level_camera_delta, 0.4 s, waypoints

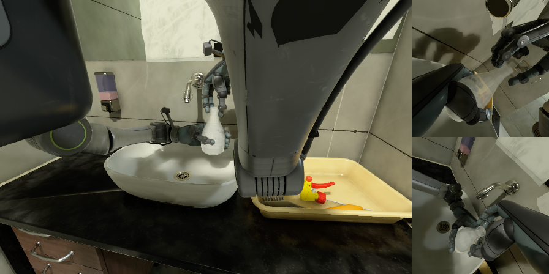R 28 138 597, -1 100 1, -44 -1 90, 54, tips 18 20 148, 28 92 149, 7 91 149, -12 48 78, -26 47 71. L 42 233 578, 64 6 -77, -77 0 -64, 55, tips 20 -18 147, 24 -92 149, 5 -89 149, -15 -92 145, -34 -101 130. Camera 415, -1 36 93, 100 2 0

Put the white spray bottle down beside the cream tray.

R497502502500500500489t500505500i500495500m501495500r500500500l500500499 L500500500500500500485t500487499i501508500m500501499r501502500l502502500
